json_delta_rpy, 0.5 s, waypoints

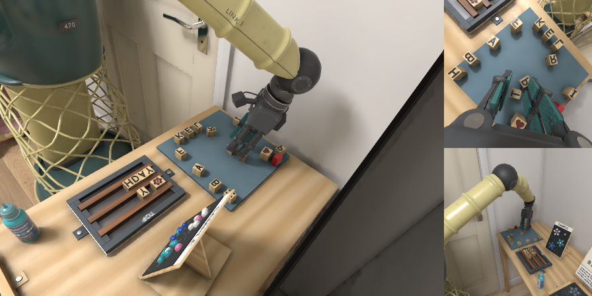R 781 61 68, -32 -15 -94, -44 90 0, 33. Camera 1003 -378 536, -37 60 -71, 79 61 10

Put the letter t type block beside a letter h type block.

{"arm": {"position": {"x": 1.8, "y": 2.1, "z": -6.1}, "rotation": {"roll": 0.3, "pitch": -0.4, "yaw": -0.4}}}
